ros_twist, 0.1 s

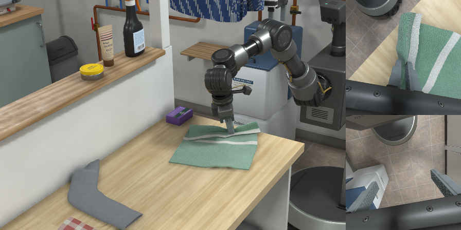R 312 50 207, 0 0 -100, 0 100 0, 110. L 170 719 23, -9 -25 -96, -53 83 -17, 10. Camera -605 2132 879, 52 -73 -44, -82 -57 -4

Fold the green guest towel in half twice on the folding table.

right_twist: {linear: {x: 0.000, y: 0.000, z: 0.000}, angular: {x: 0.00, y: 0.00, z: 0.00}}
right_gripper: {position: 0.110}
left_twist: {linear: {x: -0.001, y: 0.000, z: 0.000}, angular: {x: -0.02, y: -0.01, z: 0.00}}
left_gripper: {position: 0.005}
